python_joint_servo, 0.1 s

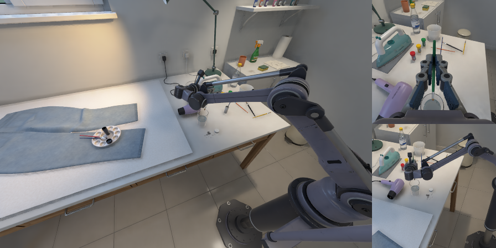R joints -30 57 117 -71 99 -87, 611 96 1002, 32 -89 -32, -94 -34 0, 4. Camera 75 452 1386, 64 -24 -73, -35 -94 0
arm.servo_j([-0.522, 0.989, 2.050, -1.239, 1.734, -1.516])
arm.gripper.move(0.004)

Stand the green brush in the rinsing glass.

arm.servo_j([-0.532, 1.061, 2.123, -1.238, 1.744, -1.513])
arm.gripper.move(0.000)
